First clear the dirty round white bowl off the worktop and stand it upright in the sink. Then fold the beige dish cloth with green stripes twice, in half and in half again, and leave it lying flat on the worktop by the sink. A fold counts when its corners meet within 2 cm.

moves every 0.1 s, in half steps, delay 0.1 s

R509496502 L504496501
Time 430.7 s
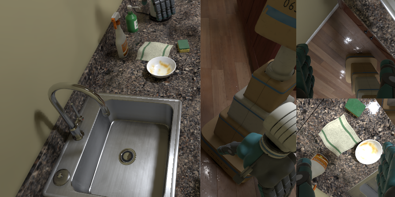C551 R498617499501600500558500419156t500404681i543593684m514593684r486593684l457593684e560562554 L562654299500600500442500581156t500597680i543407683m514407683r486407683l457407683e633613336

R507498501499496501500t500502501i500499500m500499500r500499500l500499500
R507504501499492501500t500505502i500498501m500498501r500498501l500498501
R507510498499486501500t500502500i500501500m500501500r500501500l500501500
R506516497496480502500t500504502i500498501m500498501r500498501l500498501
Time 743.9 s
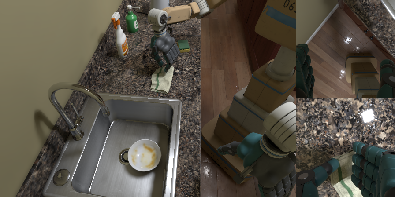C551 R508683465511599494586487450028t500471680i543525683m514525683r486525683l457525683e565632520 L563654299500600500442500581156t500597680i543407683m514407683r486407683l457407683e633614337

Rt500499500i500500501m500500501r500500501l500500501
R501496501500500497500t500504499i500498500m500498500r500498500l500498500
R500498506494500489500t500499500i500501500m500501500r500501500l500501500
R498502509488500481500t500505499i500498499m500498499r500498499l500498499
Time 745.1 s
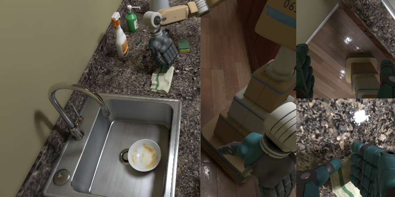C551 R508686467521597488584476451023t500475680i543523684m514523684r486523684l457523684e564631521 L563654299500600500442500581156t500597680i543407683m514407683r486407683l457407683e633614336

R500496494
R501498493502500504500
R501498493503500506500
R503498494505500507500
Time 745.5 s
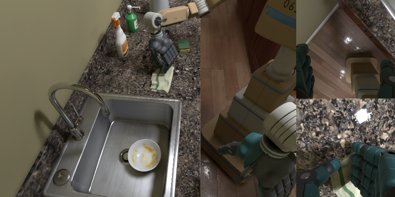C551 R507687466518598490584479450023t500474680i543523683m514523683r486523683l457523683e564632520 L563654299500600500442500581156t500597680i543407683m514407683r486407683l457407683e633614336

R504500496505500507500
R504500496505500507500
R503500497505500507500t500499500
R504502498503500506500
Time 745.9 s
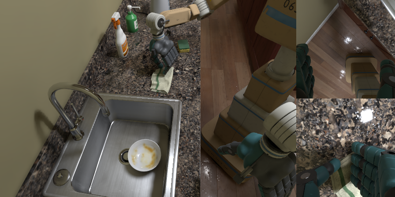C551 R507687465513599493585485450023t500474680i543523683m514523683r486523683l457523683e565634518 L563654299500600500442500581156t500597680i543407683m514407683r486407683l457407683e633614337

R503502500
R503504500t500498500
R503496500t500498501
hold
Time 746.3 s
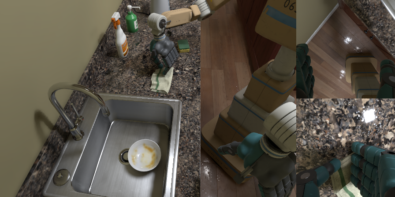C551 R507688465511599494586488450023t500475680i543523683m514523683r486523683l457523683e566634518 L563654299500600500442500581156t500597680i543407683m514407683r486407683l457407683e633614337

hold
Rt500498501
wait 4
R503500500t500496500i500502500m500502500r500502500l500502500
R504500498
R507498498501498501500t500494500i500503500m500503500r500503500l500503500
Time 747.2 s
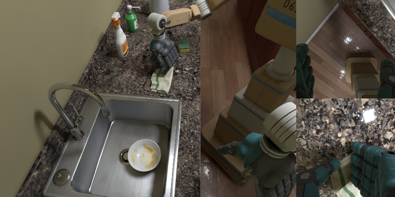C551 R507687465511599494586487450024t500474680i543524683m514524683r486524683l457524683e566634518 L563654299500600500442500581156t500597680i543407683m514407683r486407683l457407683e633614337

R507498498t500494501
R507498498500498503500t500492501i500503500m500503500r500503500l500503500
R507500498500498503500
Rt500492501i500503500m500503500r500503500l500503500
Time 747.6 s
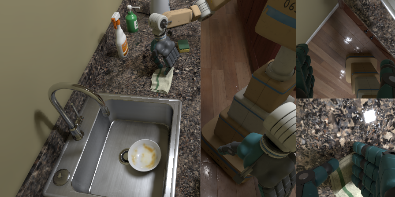C551 R508687464510599495586489451031t500470680i543526683m514526683r486526683l457526683e567635518 L563654299500600500442500581156t500597680i543407683m514407683r486407683l457407683e633614337

R506498500500498500500
R507500501500498500500t500492500i500503500m500503500r500503500l500503500
R507500501501498501500t500493500
R507500501i500502500m500502500r500502500l500502500
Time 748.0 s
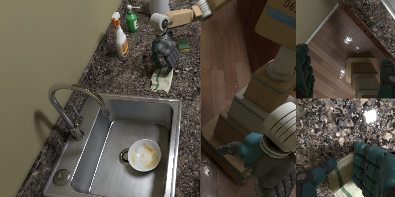C551 R509687464509599495587490452038t500465680i543529683m514529683r486529683l457529683e568636518 L563654299500600500442500581156t500597680i543407683m514407683r486407683l457407683e632614337

hold
Ri500499500m500499500r500499500l500499500
Rt500503500
Rt500507499i500497500m500497500r500497500l500497500
Rt500508498i500497499m500497499r500497499l500497499
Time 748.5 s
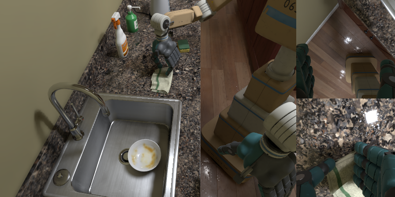C551 R509688464508600496587491452041t500463680i543530683m514530683r486530683l457530683e568636518 L563654299500600500442500581156t500597680i543407683m514407683r486407683l457407683e632614337

R503498500
Rt500504500i500498500m500498500r500498500l500498500
Rt500500501i500499500m500499500r500499500l500499500
hold
hold
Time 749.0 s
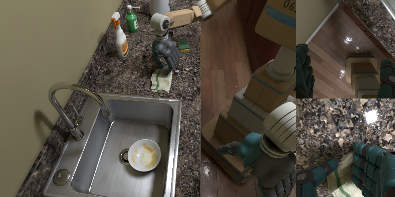C551 R509688464509600496587491452033t500469679i543527683m514527683r486527683l457527683e568636518 L563654299500600500442500581156t500597680i543407683m514407683r486407683l457407683e633614337

R503494500
R503490500t500498501
R499490504498500496500
R498490509495500493500
R498492509
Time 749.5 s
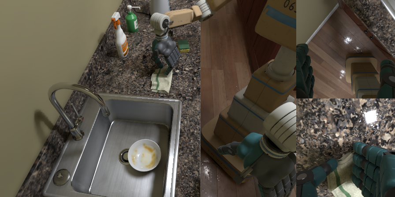C551 R509687464510599496587489452034t500467680i543527683m514527683r486527683l457527683e567635518 L563654299500600500442500581156t500597680i543407683m514407683r486407683l457407683e633614337

R497496506500500503500
R500500503
R503502500503500503500 L506498500
R504502498
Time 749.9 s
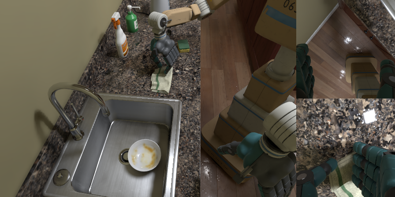C551 R508687465510599495587489452034t500467680i543527683m514527683r486527683l457527683e567634519 L563654299500600500442500581156t500597680i543407683m514407683r486407683l457407683e633614336

R504504498
R503504500
R504504501
hold
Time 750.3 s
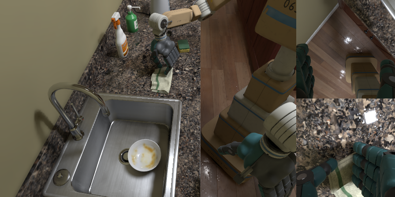C551 R508688465510599496587489452034t500467680i543527683m514527683r486527683l457527683e567635518 L563654299500600500442500581156t500597680i543407683m514407683r486407683l457407683e633614337

R503496500
hold
hold
hold
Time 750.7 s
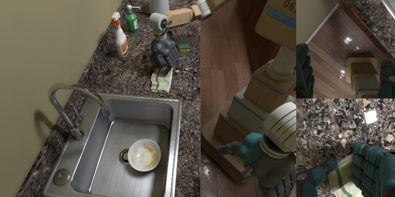C551 R508688465510599496587489452034t500467680i543527683m514527683r486527683l457527683e567635518 L563654299500600500442500581156t500597680i543407683m514407683r486407683l457407683e633614337

hold
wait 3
R504500501t500499500
R506498500500498503500i500501501m500501501r500501501l500501501
R507498498i500503501m500503501r500503501l500503501
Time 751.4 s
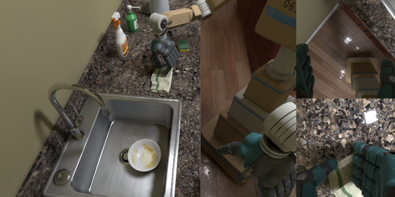C551 R508688465509599496587490453034t500467680i543527683m514527683r486527683l457527683e567635518 L563654299500600500442500581156t500597680i543407683m514407683r486407683l457407683e633614337

R508498500t500495500i500507500m500507500r500507500l500507500
R508498500500498500500t500498500i500504500m500504500r500504500l500504500
R508498497t500494500i500507500m500508500r500508500l500508500
R508496497501498501500t500496500i500503500m500504500r500505500l500505500
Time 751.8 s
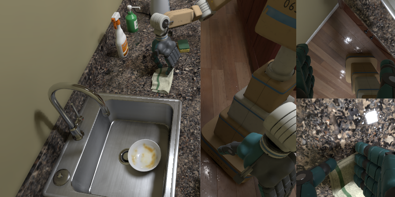C551 R509688465508600496588491454042t500465680i543532683m514532683r486532683l457532683e568636519 L563654299500600500442500581156t500597680i543407683m514407683r486407683l457407683e633614337

R507496498t500492500i500505500m500506500r500508500l500508500
R507498498500498500500t500494501i500502500m500502500r500503500l500504500
R507498498500498500500t500491500i500503500m500503500r500504500l500504500
R507498498i500502500m500502500l500502500
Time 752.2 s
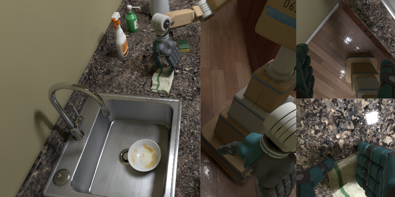C551 R510688464508600496589491455052t500460680i543537683m514537683r486537683l457537683e569636518 L563654299500600500442500581156t500597680i543407683m514407683r486407683l457407683e633614337

Rt500493500
R503498500500498500500r500501500
Rt500496501
R503498500500500500500t500500501i500499500m500499500r500499500l500499500
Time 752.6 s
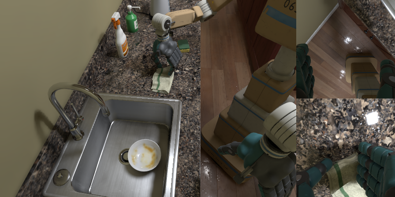C551 R510688464508600497589492456058t500455680i543539683m514539683r486539683l457539683e569637518 L563654299500600500442500581156t500597680i543407683m514407683r486407683l457407683e633614337

Rt500505500i500498500m500498500r500498500l500498500
Rt500507499i500497500m500497500r500497500l500497500
Rt500507499
Ri500498500m500498500r500498500l500498500
Rt500502500i500498500m500498500r500498500l500498500
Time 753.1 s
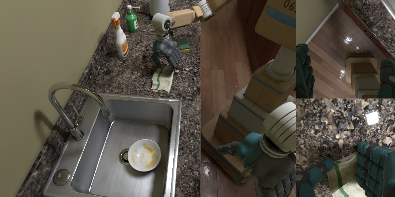C551 R510688464507600497589492456052t500459680i543537683m514537683r486537683l457537683e569637518 L563654299500600500442500581156t500597680i543407683m514407683r486407683l457407683e633614337

hold
hold
R503486500
R503476500t500499501i500501500m500501500r500501500l500501500
